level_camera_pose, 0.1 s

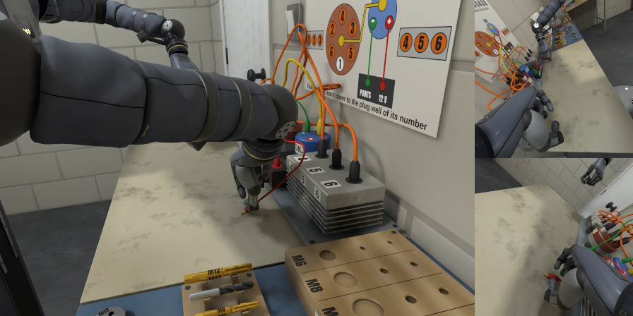R -1 298 515, 1 100 1, -25 0 97, 11, tips 17 29 106, 17 66 108, 6 43 74, -10 40 66, -21 39 59. L -184 179 945, -15 98 -10, -53 0 85, 11, tips 17 -29 106, 18 -65 107, 7 -44 74, -10 -40 66, -22 -39 59. Base. Camera 321, -2 37 93, 100 6 0
R500574379501600501475500597011t500500500i500500500m500500500r500500500l500500500 L454545486485598490447500585011t500500500i500500500m500500500r500500500l500500500 B500500500

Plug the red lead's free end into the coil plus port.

R501577380501600500475500597011t500500501i500501500 Lm500500499
